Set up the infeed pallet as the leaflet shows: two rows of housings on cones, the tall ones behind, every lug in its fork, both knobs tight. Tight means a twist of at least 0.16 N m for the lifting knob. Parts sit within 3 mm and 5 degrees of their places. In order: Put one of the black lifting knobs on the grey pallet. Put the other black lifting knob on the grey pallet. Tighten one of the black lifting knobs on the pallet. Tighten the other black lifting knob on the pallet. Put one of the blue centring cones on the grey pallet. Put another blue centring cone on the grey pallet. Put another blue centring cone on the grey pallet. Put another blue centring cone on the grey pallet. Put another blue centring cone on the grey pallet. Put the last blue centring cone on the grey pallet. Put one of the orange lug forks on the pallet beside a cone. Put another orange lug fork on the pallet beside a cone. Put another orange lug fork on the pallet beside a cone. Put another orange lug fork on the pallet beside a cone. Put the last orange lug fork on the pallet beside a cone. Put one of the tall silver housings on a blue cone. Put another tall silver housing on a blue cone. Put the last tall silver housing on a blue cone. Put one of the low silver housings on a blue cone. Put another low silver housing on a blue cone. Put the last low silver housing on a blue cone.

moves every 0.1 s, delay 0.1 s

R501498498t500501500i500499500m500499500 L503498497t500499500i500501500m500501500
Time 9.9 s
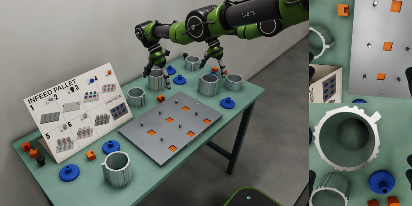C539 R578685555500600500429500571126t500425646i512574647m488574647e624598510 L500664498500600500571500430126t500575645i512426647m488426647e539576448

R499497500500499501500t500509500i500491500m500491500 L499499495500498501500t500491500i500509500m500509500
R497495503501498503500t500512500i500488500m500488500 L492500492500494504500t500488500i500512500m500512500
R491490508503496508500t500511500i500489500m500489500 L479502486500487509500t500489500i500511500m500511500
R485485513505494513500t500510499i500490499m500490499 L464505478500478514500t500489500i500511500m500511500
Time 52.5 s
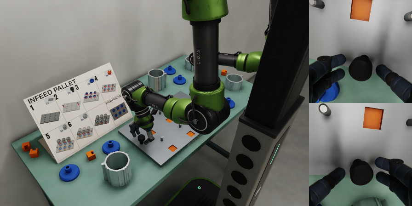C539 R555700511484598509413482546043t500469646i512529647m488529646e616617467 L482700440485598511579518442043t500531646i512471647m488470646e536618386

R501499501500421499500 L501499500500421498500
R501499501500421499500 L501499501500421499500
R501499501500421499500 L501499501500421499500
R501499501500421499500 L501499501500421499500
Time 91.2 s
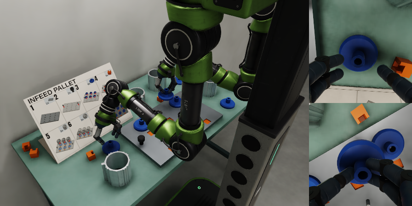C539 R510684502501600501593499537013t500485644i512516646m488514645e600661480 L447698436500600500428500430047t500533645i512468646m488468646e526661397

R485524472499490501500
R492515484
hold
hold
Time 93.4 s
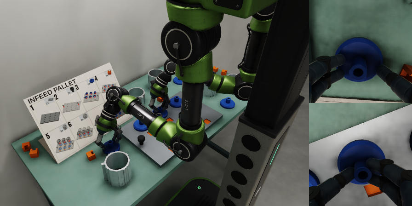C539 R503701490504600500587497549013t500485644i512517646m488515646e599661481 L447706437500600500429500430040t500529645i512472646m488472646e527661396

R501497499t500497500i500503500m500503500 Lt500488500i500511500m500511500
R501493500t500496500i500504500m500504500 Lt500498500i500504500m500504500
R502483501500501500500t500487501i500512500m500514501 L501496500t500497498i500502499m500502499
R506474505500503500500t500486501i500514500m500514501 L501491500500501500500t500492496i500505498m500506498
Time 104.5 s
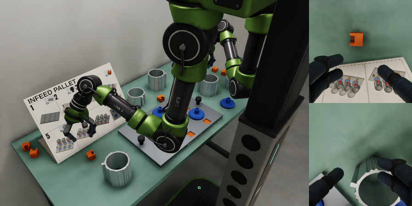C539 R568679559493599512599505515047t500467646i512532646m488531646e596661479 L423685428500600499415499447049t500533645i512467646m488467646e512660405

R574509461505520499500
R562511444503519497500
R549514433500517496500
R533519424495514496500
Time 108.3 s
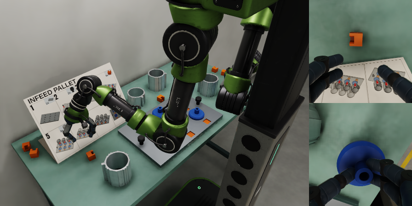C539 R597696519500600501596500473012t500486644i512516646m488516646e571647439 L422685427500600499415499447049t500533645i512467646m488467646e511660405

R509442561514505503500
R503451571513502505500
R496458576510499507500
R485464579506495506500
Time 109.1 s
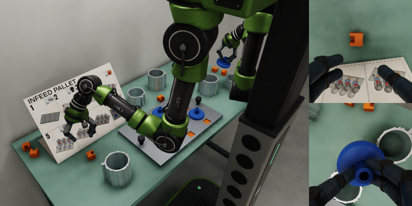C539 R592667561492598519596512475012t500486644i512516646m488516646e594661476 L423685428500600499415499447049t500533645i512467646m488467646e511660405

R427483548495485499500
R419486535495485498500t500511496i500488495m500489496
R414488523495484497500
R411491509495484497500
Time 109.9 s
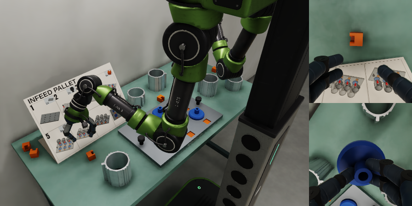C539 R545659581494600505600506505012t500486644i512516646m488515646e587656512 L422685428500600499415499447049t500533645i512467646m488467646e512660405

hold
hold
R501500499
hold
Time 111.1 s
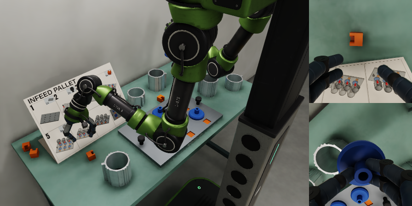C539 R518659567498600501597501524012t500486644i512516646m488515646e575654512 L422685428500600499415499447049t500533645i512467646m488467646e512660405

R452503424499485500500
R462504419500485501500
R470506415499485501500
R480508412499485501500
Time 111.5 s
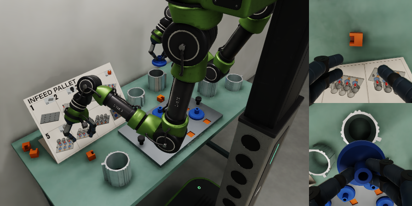C539 R501660544500600501592500540012t500486644i512516646m488515646e570655504 L422685427500600499415499447049t500533645i512467646m488467646e512660405

R490509411499484500500
R502511411500483500500
R512513412500483501500
R523516414499482501500
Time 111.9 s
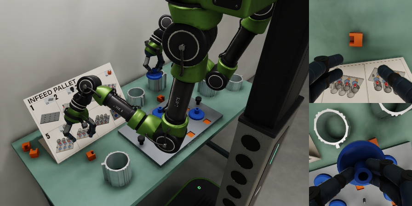C539 R496663516500600501583499555012t500486644i512516646m488515646e573657494 L422685427500600499415499447049t500533645i512467646m488467646e512660405

R531519417499481500500
R541523423499479500500
R548528429499477500500
R555534438499473500500
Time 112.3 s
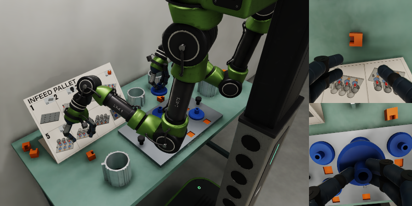C539 R503669489500600501571499571012t500486644i512516646m488515646e586660484 L422685427500600499415499447049t500533645i512467646m488467646e512660405

R558541446499470500500
R552547458499466500500
R542550469499464500500
R528544481499468500500
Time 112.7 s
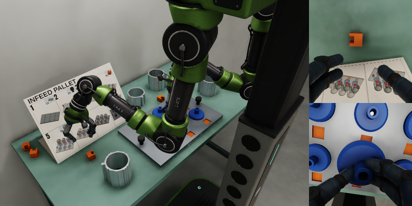C539 R520681471500600501545499589012t500486644i512516646m488515646e607660481 L422685427500600499415499447049t500533645i512467646m488467646e511660405

R517534489499475500500
R508521495499485500500
hold
hold
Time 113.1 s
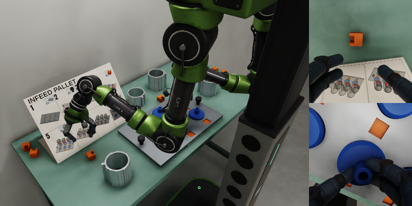C539 R527693466499600501517500599012t500486644i512516646m488515646e614659482 L422685428500600499415499447049t500533645i512467646m488467646e511660405

R502500499
hold
Rt500511496
R501500500
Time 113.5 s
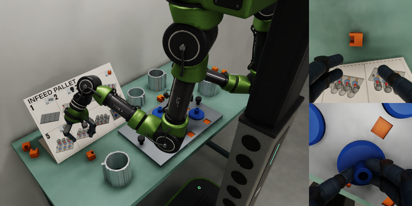C539 R527694466499600500515500599012t500486644i512516646m488515646e614659481 L422685427500600499415499447049t500533645i512467646m488467646e511660405

R502504499503500499500
R503509498505500499500
R503516497
R502519498
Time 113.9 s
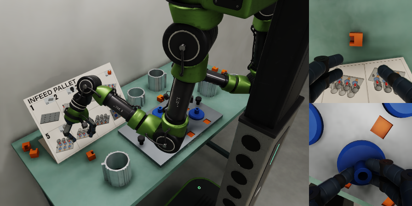C539 R527696466500600503515497599012t500485644i512515645m488514646e614659482 L422685427500600499415499447049t500533645i512467646m488467646e511660405

R501519499
R501515500
R501509500
hold
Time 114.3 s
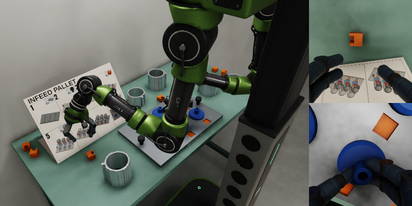C539 R528701466500600504514496599012t500485644i512515645m488514646e615659482 L422685427500600499415499447049t500533645i512467646m488467646e511660405

hold
hold
Rt500506498i500494498m500495498 L499500495501501500500
Rt500499500i500499500m500499500 L495501489503502499500
R501499500t500498500i500502500m500502500 L489502478505505498500
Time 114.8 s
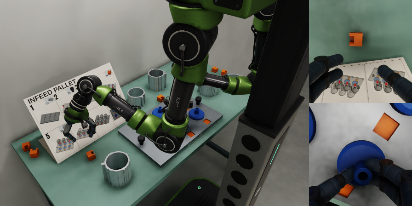C539 R528702466500600504515496599012t500485644i512515645m488514646e615659482 L422685427500600499415499447049t500533645i512467646m488467646e511660405

Rt500497500i500503500m500503500 L482504467507508497500
R501496499t500497500i500504500m500504500 L474506457508510496500
R501492499t500491500i500509500m500509500 L468507451509512496500
R501482500500502500500t500485501i500515501m500515501 L462508449509512497500
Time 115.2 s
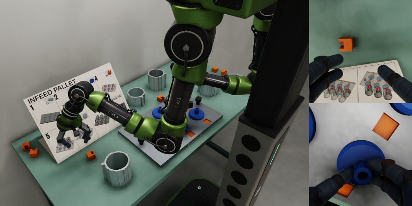C539 R528702466500600504515496599019t500482645i512519646m488517646e615659482 L417687419503600506412506454049t500533645i512467646m488467646e509660404

R502471505500506500500t500486501i500512501 L457509452509511498500
R508463523500519501500 L451510460509510498500
R515461544499532501500m500504500 L446510470508509499500
R521467563499542501500 L443511486508508499500
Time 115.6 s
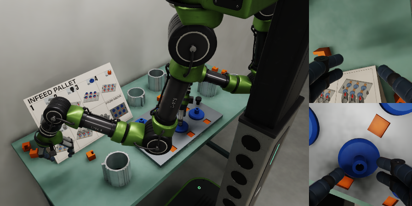C539 R528694468500600504521496598047t500467646i512531647m488531647e615659482 L404690404509598515407514466049t500533645i512467646m488467646e498658401

R525476574499547501500i500501500 L442511502507508500500
R527485579500549501500 L444511520506506500500
R528491581500549501500 L448511533505505500500
R528495583500549501500 L453511543504504500500
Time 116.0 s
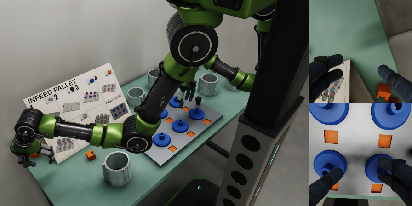C539 R534685489501600502563498577049t500466646i512533647m488533647e622657472 L386694402513597522405518476049t500533645i512467646m488467646e481652399

R528498583500549501500 L459511549503504500500
R527501578500546501500 L465510550
R525503570501541500500 L472509547
R520503554501532500500 L480506537
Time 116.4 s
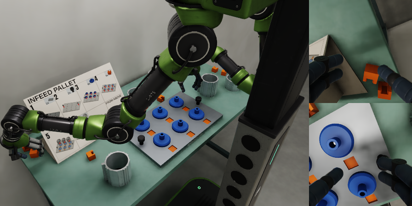C539 R542684514500600500594500535049t500466646i512533647m488533647e615657461 L371698416515596526404520481049t500533645i512467646m488467646e467644402

R514503538501522499500 L487504526
R509502522501513499500 L494502515
L498500508501500501500
hold
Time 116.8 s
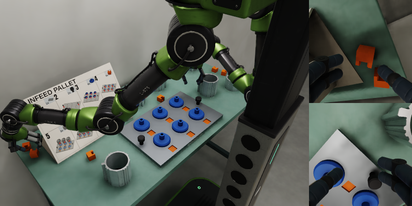C539 R547685528500600500600500506049t500466646i512533647m488533647e609658461 L366700426515596526404520481049t500533645i512467646m488467646e461639407

L501499501
hold
hold
hold
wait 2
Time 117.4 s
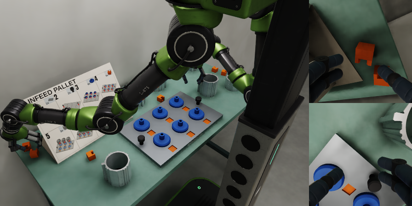C539 R547685529501600500600499504049t500466646i512533647m488533647e609658461 L365700427514595526404519481049t500533645i512467646m488467646e461639407

L502498500
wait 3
L501504500499499500500
L501509500
L501516500
L501519500
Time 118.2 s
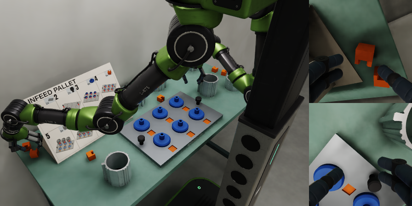C539 R547685529501600500600499504049t500466646i512533647m488533647e609658461 L366701427514596526404519481049t500533645i512467646m488467646e461639407

L501519500
L501515500
L502509500
hold
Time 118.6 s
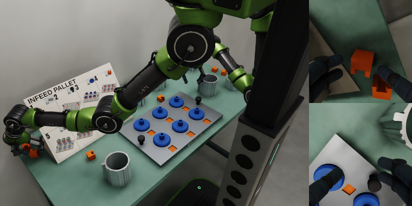C539 R547685529501600500600499504049t500466646i512533647m488533647e609658461 L365707427514596526404520480049t500533645i512467646m488467646e460638407

hold
hold
hold
L501499500t500492500i500508500m500508500
L501500500t500489500i500511500m500511500
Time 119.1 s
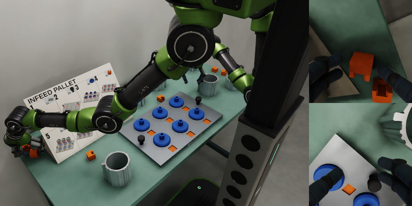C539 R547685529501600500600499504049t500466646i512533647m488533647e609658461 L366709427514596526404519480049t500533645i512467646m488467646e460638407

Lt500489500i500511500m500511500
Lt500489500i500511500m500511500
Lt500498500i500501500m500501500
Lt500493497i500504498m500505498
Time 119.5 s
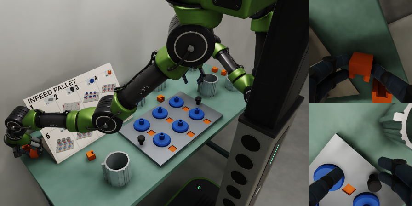C539 R547685529501600500600499504049t500466646i512533647m488533647e609658461 L366709427514596526404519480028t500523645i512478646m488478647e460638407

Lt500488494i500509496m500509496
Lt500486494i500511496m500511496
Lt500486495i500512497m500512497
Li500511497m500512497
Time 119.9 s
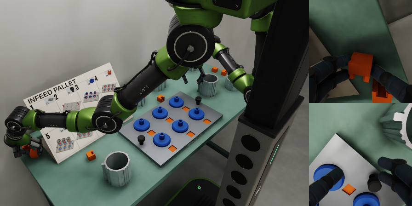C539 R547685529501600500600499504049t500466646i512533647m488533647e609658461 L366709427514596526404519480025t500521644i512479646m488478646e460638407

hold
hold
R501498500 L501497500
R501492500e499493501 L501491500e500492501
R501483500e499484501 L501482500e500483501
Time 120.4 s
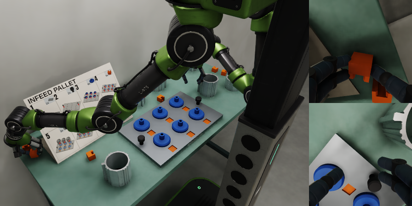C539 R547685529501600500600499504049t500466646i512533647m488533647e609658461 L366709427514596526404519480025t500521644i512479646m488478646e460638407

R501473500e499476501 L501472500e500476501
R502468500e498473502 L502466500e500473500
R502467500e498472502 L502466500e500472501
R502469500e499472501 L502468500e500471501
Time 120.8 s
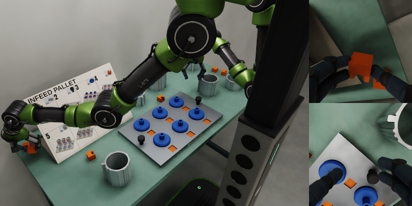C539 R547677529501600500600499504049t500466646i512533647m488533647e609652462 L365701427514596526404519480025t500521644i512479646m488478646e460632407

R501471500e499472501 L501470500e499471501
R501472500e499472501 L501470500e499471501
R501475500e500472500 L501474500e499471501
R501482500e501475498 L501481500e498474501
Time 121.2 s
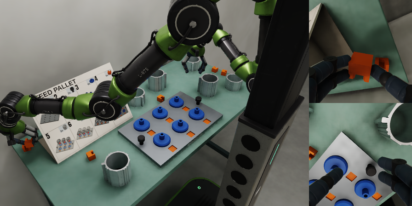C539 R547668529501600500600499504049t500466646i512533647m488533647e609643462 L365691427514596526404519480025t500521644i512479646m488478646e460624407

hold
L502495500
hold
hold
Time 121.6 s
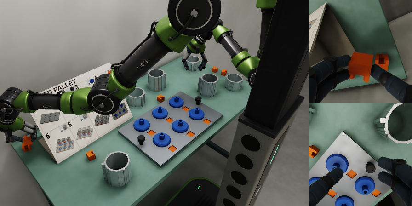C539 R547664529501600500600499504049t500466646i512533647m488533647e609637461 L366688427514596526404519480025t500521644i512479646m488478646e460617407

R502499501 L501497500
R504501504500501500500 L502492497499499500500
R507502508499503500500 L504486492498497499500
R512506516499505500500 L507475484497494499500
R517510524499508499500 L511465477495491498500
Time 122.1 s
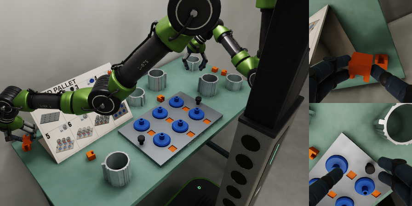C539 R548665531501600500600499503049t500466646i512533647m488533647e609637462 L366686425514596525404519478025t500521644i512479646m488478646e460618407

R523514532498510498500 L519454472493488498500
R526516538498512497500 L527446472491485498500
R529517541498513497500 L540446479489482499500
R530518543498513497500 L551449489488481501500
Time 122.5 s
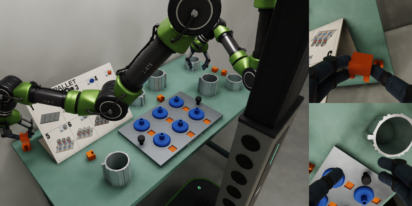C539 R555669541503600497600497492049t500466646i512533647m488533647e604638464 L371672417512597519408519465025t500521644i512479646m488478646e465622405

R530518544498513497500 L561459502489482502500
R530517544498513497500 L567470512490483504500
R530517544499513497500 L571483519492486505500
R529517543499513496500 L573493523493489505500
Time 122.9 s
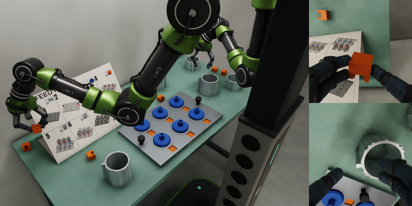C539 R564675554505600494597494478049t500466646i512533647m488533647e599640471 L389660417506599510417510446025t500521644i512479646m488478646e479630407

R529517543499513496500 L573503524495492504500
R529517543499514496500 L573510523496494504500
R529517543499514496500 L572516521497496504500
R529518543499514496500 L572520518498498503500
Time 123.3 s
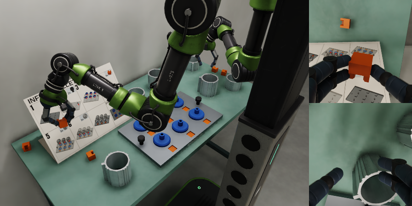C539 R573681568508599491593489464049t500466646i512533647m488533647e596640481 L411661424499600504422502438025t500521644i512479646m488478646e499637408

R529519542499513496500 L571523515499500502500
R528519542500513496500 L571525511500501501500
R528520542500513496500 L570527508501503501500
R528520542500513495500 L570528505502503500500t500487497i500512497m500512496
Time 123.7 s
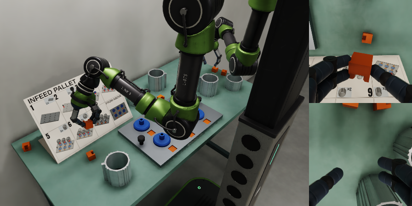C539 R582687582510599488586485451049t500466646i512533647m488533647e595640493 L434668430496600503422499437025t500521644i512479646m488478646e519640402

R527522541500513495500 L570529502503504499500
R526523539500513495500 L570528499504504498500
R524523536500512496500 L570527497505504497500
R521521531500510496500 L570526494506504496500
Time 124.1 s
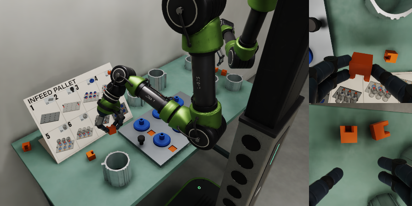C539 R590694595514598485577480439049t500466646i512533647m488533647e596637505 L456677431497600506419501441025t500521645i512479646m488479646e538638389

R516517523501508497500 L571523492507504496500
R511512515501506498500 L572520490508503495500
L572516488509502494500
R503502503 L572511488510501493500
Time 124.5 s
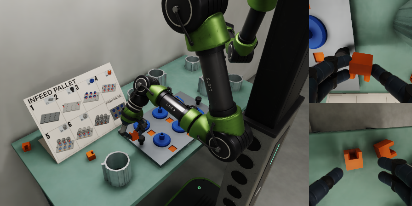C539 R595700603515598484571478433049t500466646i512533647m488533647e597635513 L478685429501599513417508444025t500521645i512480646m488479646e550630371

L572505490512499492500
L570499494513496491500
L561499500512493491500
L550502506510491493500
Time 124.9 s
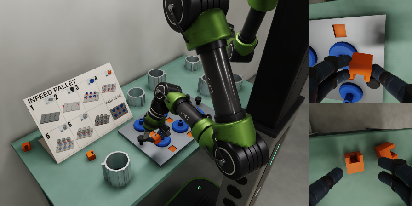C539 R596700603515598484570478432049t500466646i512533647m488533647e597634514 L501686427508596525419521445025t500521645i512480646m488479646e549619348

L538512510506490496500
L530522512502489500500
L523530511498490504500
L518533510497491507500
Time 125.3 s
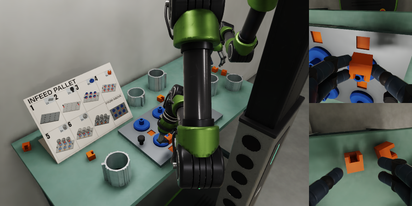C539 R596700603515598484570478432049t500466646i512533647m488533647e597634514 L513690430508594532427527438025t500521645i512480646m488479646e522616338

L513528506497493507500
L509520503498495506500
L505511500
L503505499499499502500
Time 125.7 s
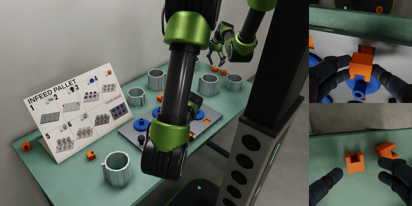C539 R595700603515598484570478432049t500466646i512533647m488533647e597634514 L517699432499596530430520432025t500521645i512480646m488479646e504622348

Lt500486495
R500499499
hold
hold
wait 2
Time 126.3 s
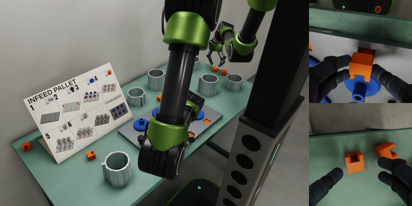C539 R596700603515598484570478432049t500466646i512533647m488533647e597634514 L517700432497596529430519431025t500521645i512480646m488479646e502623350

R500499499 L500501499
hold
hold
R500499499 L500500499
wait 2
R500504499500500499500 L500503498500504500500
R499509499 L500506498500507500500
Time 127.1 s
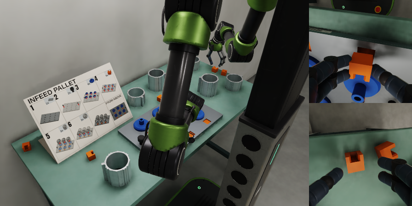C539 R595700603515598484570478432049t500466646i512533647m488533647e597634514 L517700432497596529430519431025t500521645i512480646m488479646e502623350

R499516499 L500511498500507500500
R500519499 L500513498
R500518499 L500513499
R501515499 L500510499
